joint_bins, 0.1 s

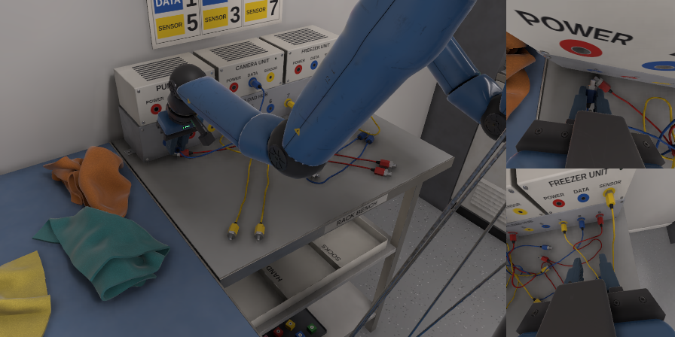R joints 1 3 120 0 -91 -1, 543 -224 183, 53 0 -85, 0 -100 0, 32. L joints 4 21 74 2 -71 -5, 657 252 54, 41 0 -91, 0 -100 -1, 18. Torso joints 777. Base. Camera -162 613 629, 65 -48 -59, -58 -82 2

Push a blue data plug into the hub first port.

128 128 128 128 128 128 87 128 128 128 128 128 128 0 128 128 128 128
